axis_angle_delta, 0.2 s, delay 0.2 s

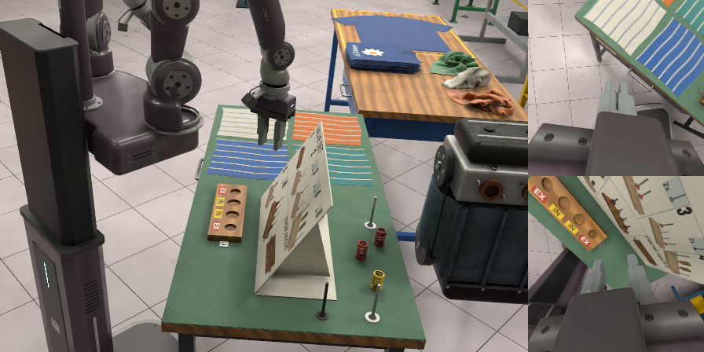R 270 -285 1115, 0 1 -100, 29 -96 -1, 32. L 430 378 1157, 53 -14 -84, -26 -96 0, 6. Base. Camera -600 -1136 1732, 61 61 -51, 73 -68 6

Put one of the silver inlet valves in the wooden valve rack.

right position: -2.2 -8.4 0.7; rotation: -0.21 0.04 0.98 4.3
left position: 0.0 0.0 0.0; gripper: 0.3
base: 0.0 0.0 0.0
